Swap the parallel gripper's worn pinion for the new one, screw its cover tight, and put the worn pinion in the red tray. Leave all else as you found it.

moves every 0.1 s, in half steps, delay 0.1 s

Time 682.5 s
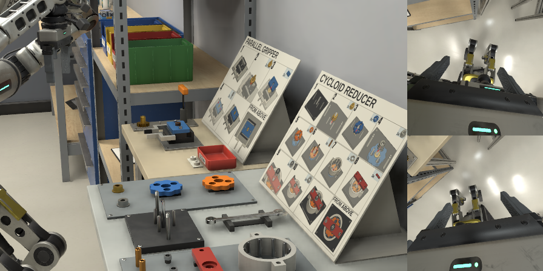C517 R406593690500600500488500401110e365571641 L390592768500600500488500401110e397571832

hold
B501500504
B505500515
B510500529
B514501542
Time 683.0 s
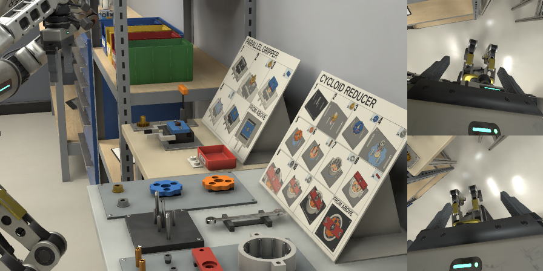C517 R411593693500600500492500400110e372571642 L391592771500600500492500400110e396571835

R501500502 L501500502 B518501554
B521501563
B523501568
R501500502 B524502570
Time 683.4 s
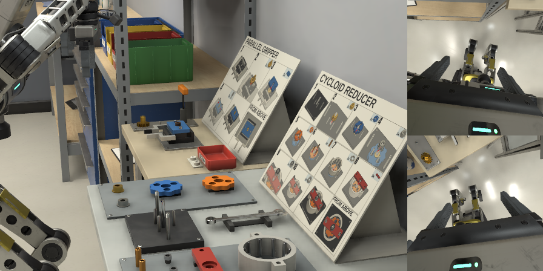C517 R428593710500600500511500401110e400571653 L395592783500600500511500401110e387571846

B523502570
B522501567
B520501560
B517501551
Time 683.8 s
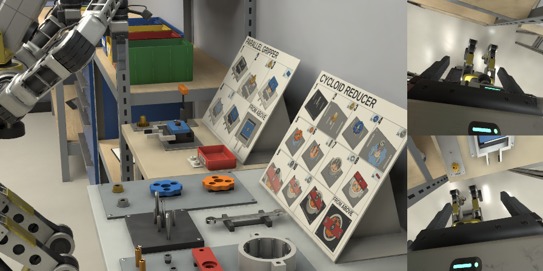C517 R444593733500600500531500405110e428571671 L396592797500600500531500405110e376571857

B513501539
R499500498 B508500526
B503500512
R499500496
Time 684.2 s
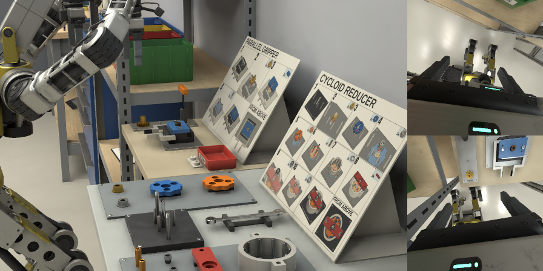C517 R449593743500600500539500408110e438571680 L396592803500600500539500408110e370571861

L499500498
hold
hold
R502500499500502500460
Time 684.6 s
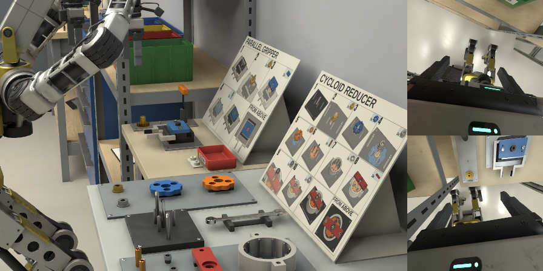C517 R448593742500600500539500408110e438571679 L396592803500600500539500408110e370571861

R504502499500506500460e493492497
R508502497500510500460e489490495
R511500495500514500480e489490495
R518500494500520500500e489488495
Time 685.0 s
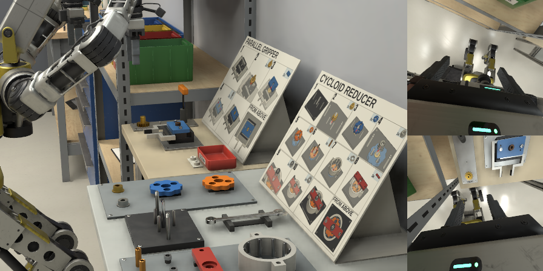C517 R450593742500600500532500405050e436570678 L396592803500600500539500408110e370571861

R525502494500526500500e487484495
R530504494500530500500e484484499
R533504494500534500500e486484500
R531504495500534500500e492490503
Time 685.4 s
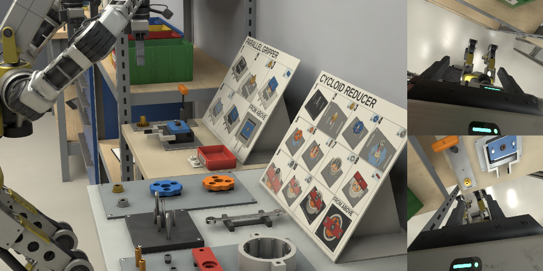C517 R456594741499600500513500401050e434567678 L396592803500600500539500408110e370571861

R530504498499534498500
R532508500499534498500
R534508503500534500500
R532508504502534499500
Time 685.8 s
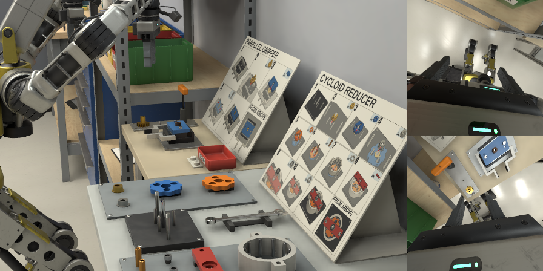C517 R464595740500600500483500401050e434566680 L396592803500600500539500408110e370571861

R529510506502534499500
R529510509500534500500
R530510511500534500500e504494519
R530512511500534500500e502492520
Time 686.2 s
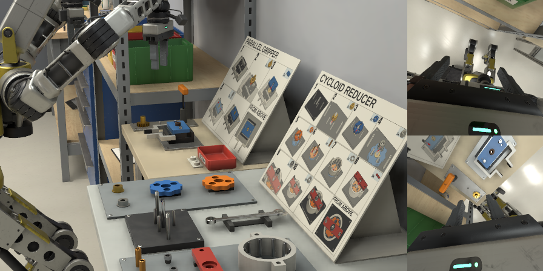C517 R470597742500600500458500409050e435565684 L396592803500600500539500408110e370571861

R528510512500534500500
R525512514499534498500
R524512517499534498500
R523512518500534500500
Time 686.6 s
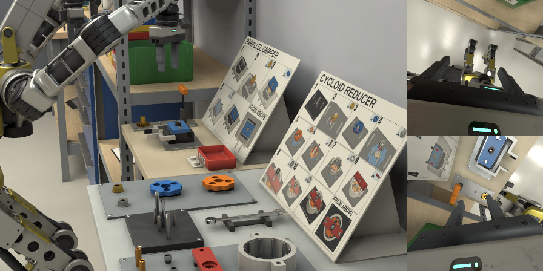C517 R476600746500600500436500424050e437565689 L396592803500600500539500408110e370571861

R522512521500536500500
R521514522502534499500
R519514521502534499500
R518512522500534500500
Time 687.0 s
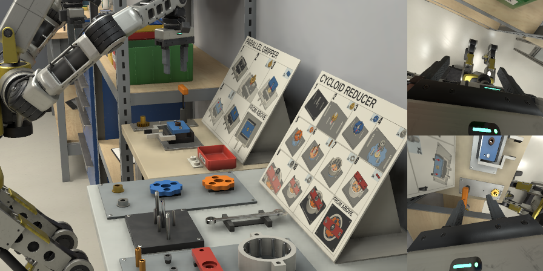C517 R481603750500600500417500444050e438565694 L396592803500600500539500408110e370571861

R516512523500534500500
R513512522500530500500
R512510521500526500500
R510506517500522500500
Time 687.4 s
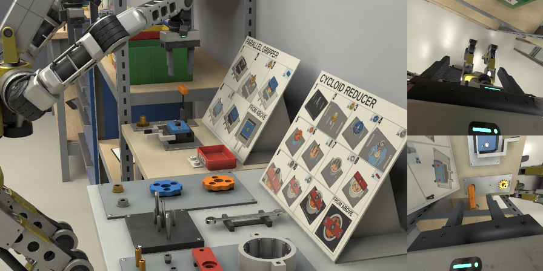C517 R484605755500600500406500465050e440566700 L396592803500600500539500408110e370571861

R508506514499518498500
R506504508500512497500
R503502505500506500500
hold
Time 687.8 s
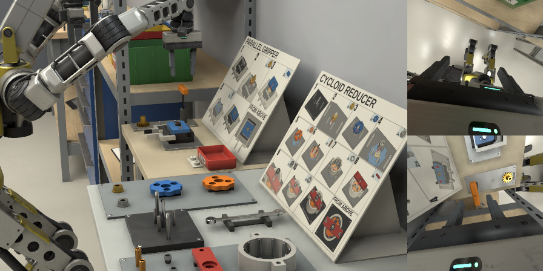C517 R485606757500600500403500474050e440566703 L396592802500600500539500408110e370571861

hold
hold
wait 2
R498508501
R498520501
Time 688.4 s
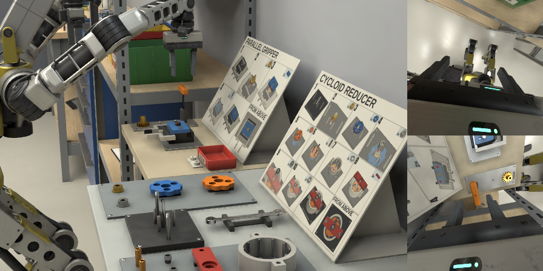C517 R485606757500600500403500474050e440566703 L396592803500600500539500408110e370571861

R500530500
R500536500
R498542501
R497542500
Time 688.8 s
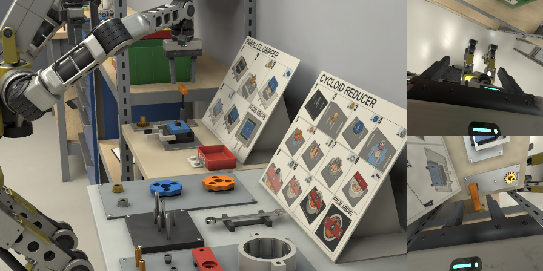C517 R485613758500600500403500474050e441568701 L396592803500600500539500408110e370571861

R500540500
R500538500
R500532500
R501522502
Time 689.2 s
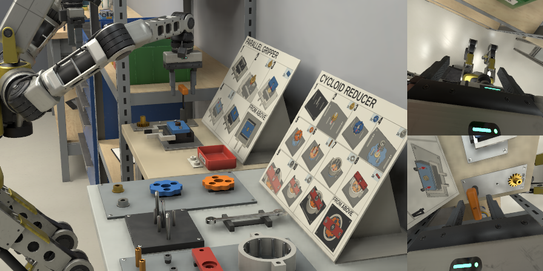C517 R485623758500600500403500474050e444571699 L396592803500600500539500408110e370571861

R501510502
R500504500
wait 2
R500500500500500500460
R500500500500500500460
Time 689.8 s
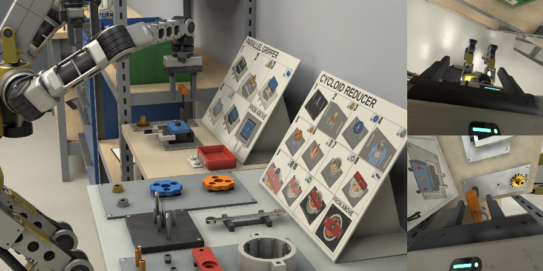C517 R485624758500600500403500474050e444572699 L396592803500600500539500408110e370571861

R500500500500500500460
R500500500500500500480
hold
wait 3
R500492500
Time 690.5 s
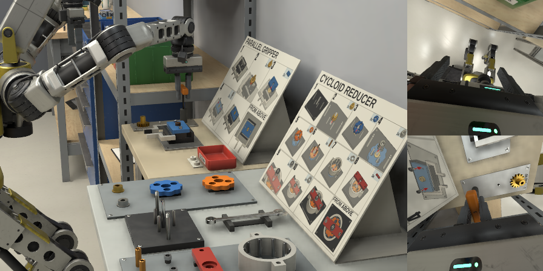C517 R485624758500600500403500474017e444572699 L396592803500600500539500408110e370571861

R500484500
R498476501
R498470501
R500466500
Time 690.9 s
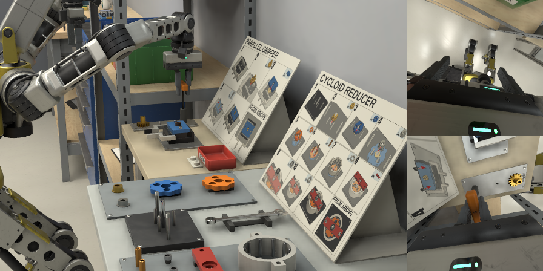C517 R485620758500600500403500474017e443571699 L396592803500600500539500408110e370571861

R500466500
R500468500
R500468500
R502474499e491486509
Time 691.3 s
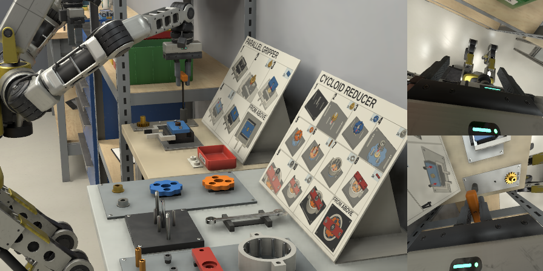C517 R485612758500600500403500474017e442569701 L396592803500600500539500408110e370571861

R502480499
R500488500500502500500
R500496500500504500500
R502498499500506500500
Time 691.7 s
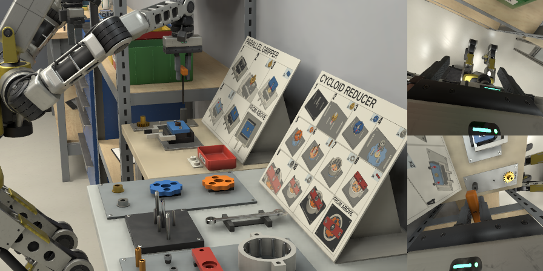C517 R485609758500600500403500475017e441567702 L396592803500600500539500408110e370571861

R502496499500508500500
R500496500500512500500
R497496500500516500500
R498494497500518500500
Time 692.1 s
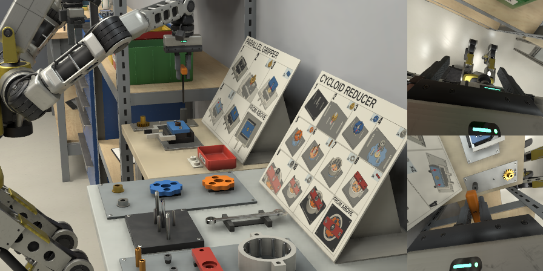C517 R485609757500600500402500483017e441567702 L396592803500600500539500408110e370571861

R498494494500520500500
R500494493500524500500
R499496491500526500500
R497494490500530500500
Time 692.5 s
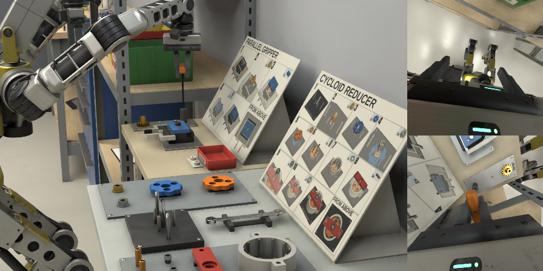C517 R485607756500600500400500502017e440566701 L396592803500600500539500408110e370571861

R499494488500534500500
R499494488500536500500
R498496487500536500500
R498498487500536500500
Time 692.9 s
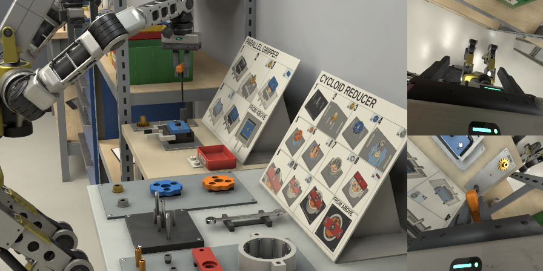C517 R484606754500600500403500526017e439565700 L396592803500600500539500408110e370571861

R499498488500538500500
R499496488500538500500e488488494
R498496487500538500500e487488492
R496498488500538500500e498502487
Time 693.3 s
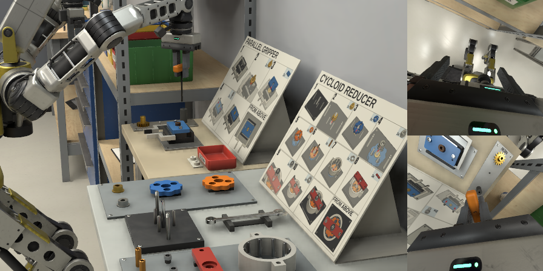C517 R484606750500600500417500556017e437562697 L396592803500600500539500408110e370571861

R498498487500538500500e501506484
R498498487500538500500e499500488
R498498487499538498500
R498500487500538500500
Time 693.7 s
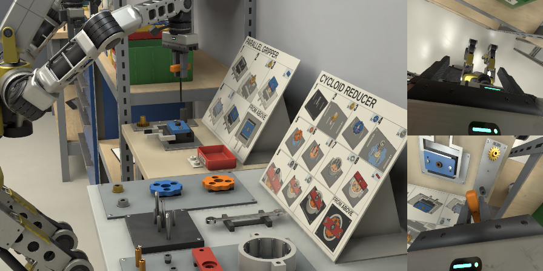C517 R483605748500600500437500578017e436563694 L396592803500600500539500408110e370571861

R500500486500538500500
R500498486500536500500e502506489
R498498487500536500500e504506488
R498500487498538501500
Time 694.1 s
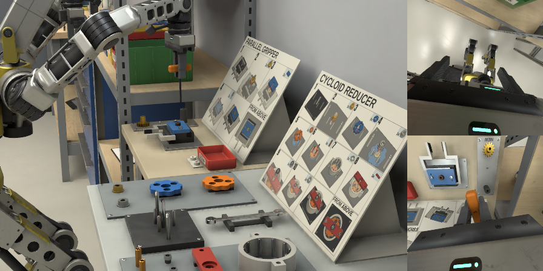C517 R483605744500600500462500592017e436563691 L396592803500600500539500408110e370571861

R498498487500538500500
R498498487500538500500
R498500487500538500500e502506486
R498500487500538500500e502508486
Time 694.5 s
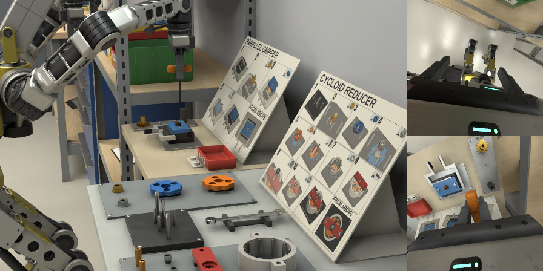C517 R483605741500600500491500600017e435563689 L396592803500600500539500408110e370571861

R498500487500538500500
R497500490500538500500
R497500490500538500500e499502488
R498500487500538500500e502508486
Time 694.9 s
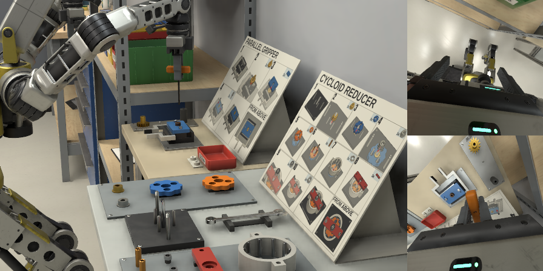C517 R482605739500600500520500598017e435563686 L396592803500600500539500408110e370571861

R498500487500538500500
R498500487500536500500
R498500487500536500500
R498500487500538500500e501506487
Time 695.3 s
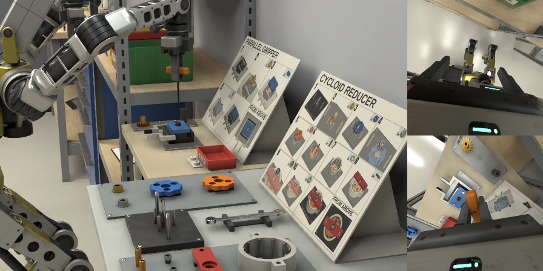C517 R482605736500600500547500588017e434564684 L396592803500600500539500408110e370571861

R500500486500538500500e504510485
R500504486500538500500
R497504485500538500500
R496502488500538500500
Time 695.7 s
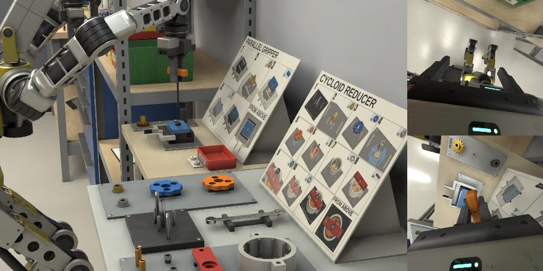C517 R482606733500600500571500570017e433565681 L396592803500600500539500408110e370571861

R498502487500538500500e501510487
R498502487498538501500e504512488
R498502487501538502500e497502490
R497502490500538500500
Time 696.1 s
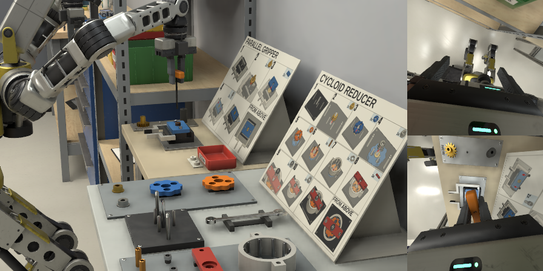C517 R481606730500600500589500546017e433566678 L396592803500600500539500408110e370571861

R499504488500538500500
R498504487500536500500e501510487
R498504487500536500500e503514483
R498504487500536500500
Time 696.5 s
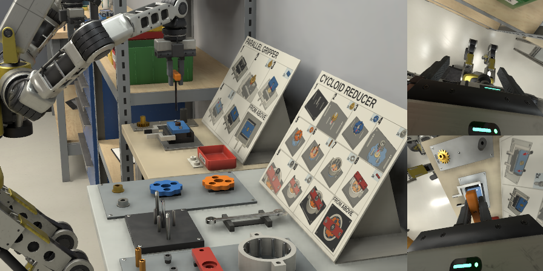C517 R481607727500600500598500519017e433567675 L396592803500600500539500408110e370571861

R497504490500534500500
R499506491500532500500
R500506493500528500500
R498506494500524500500
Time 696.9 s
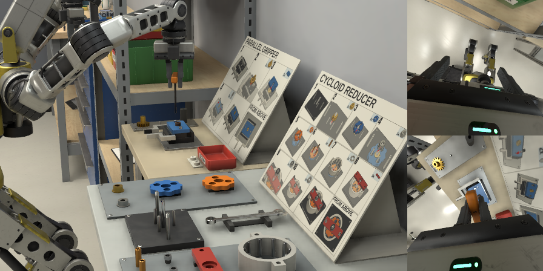C517 R481608725500600500600500494017e432567673 L396592803500600500539500408110e370571861

R498504494500522500500
R499504496500520500500
R500504497500516500500
R500504500500512500500
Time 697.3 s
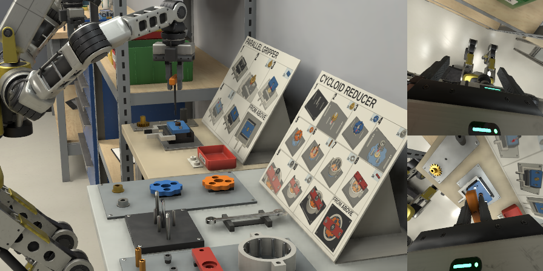C517 R480609724500600500598500479017e431567672 L396592803500600500539500408110e370571861

R500502500500508500500
R500502500500506500500
R500500500500504500500
hold
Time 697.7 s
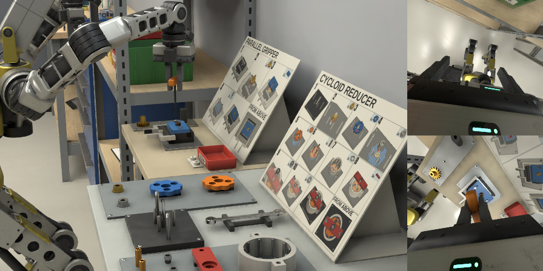C517 R480610724500600500597500474017e431567672 L396592803500600500539500408110e370571861

hold
hold
R500502500500494500500
R500504500500484500500
R500506500500476500500
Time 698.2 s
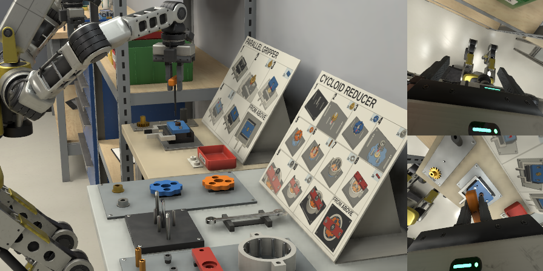C517 R480610724500600500597500477017e432568672 L396592803500600500539500408110e370571861

R500506500500470500500
R500506500500466500500
R500506500500466500500
R500506500500466500500
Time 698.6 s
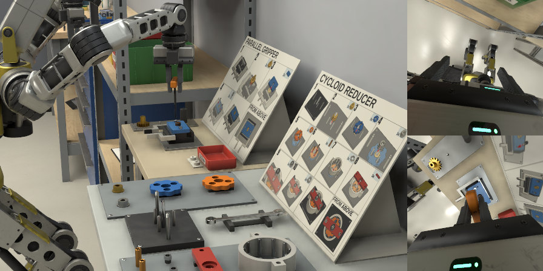C517 R480611724500600500600500501017e432570671 L396592803500600500539500408110e370571861

R500506500500468500500
R500504500500474500500
R500502500500482500500
R500500500500490500500
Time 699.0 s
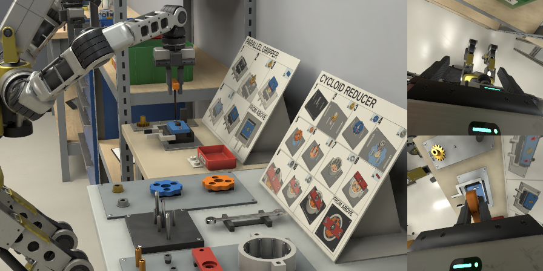C517 R480613724500600500597500523017e433571671 L396592803500600500539500408110e370571861

hold
hold
R498502501
hold
R499502498
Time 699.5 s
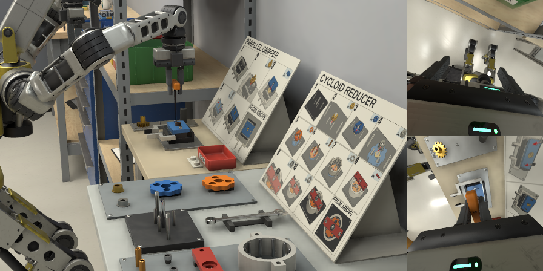C517 R480613724500600500597500526017e433571671 L396592803500600500539500408110e370571861

hold
R500502500
hold
R500504500
R500504500
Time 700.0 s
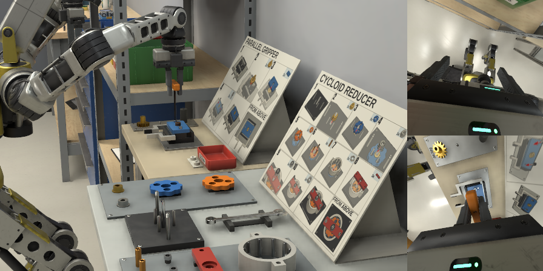C517 R480613724500600500597500525017e433571670 L396592803500600500539500408110e370571861

R500504500
R500504500
hold
hold
R500502500500494500500e497496502
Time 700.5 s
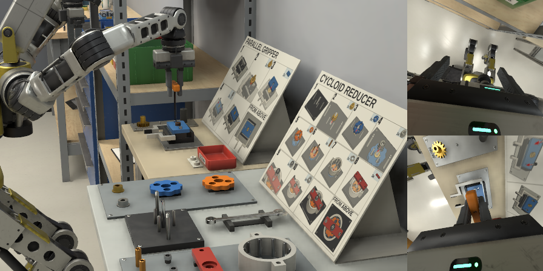C517 R480614724500600500597500525017e433571670 L396592803500600500539500408110e370571861

R500502500500488500500
R500502500498480501500
R500502500498474501500
R499502498500470500500
